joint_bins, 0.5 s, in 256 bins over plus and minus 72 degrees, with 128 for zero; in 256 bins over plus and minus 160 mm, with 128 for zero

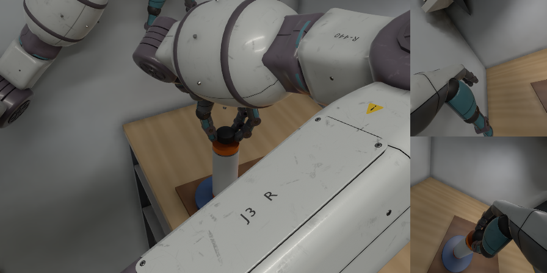R joints 136 15 -110 110 72 -90 126, 666 79 225, 1 2 -100, 86 -51 0, 28, tips 20 32 153, 29 79 154, 6 81 154. L joints 79 42 -17 106 46 -105 24, 761 347 341, 0 0 -100, -100 0 0, 119, tips 21 13 152, 30 -130 154, 6 -130 154. Torso joints 455. Camera 193 -350 767, 52 54 -66, 71 -70 -2

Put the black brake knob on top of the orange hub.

125 119 130 113 148 108 163 29 128 128 128 128 128 128 128 128 128 128 128 128 128 128 128 128 255 128 128 128 128 128 128 128 128 128 127
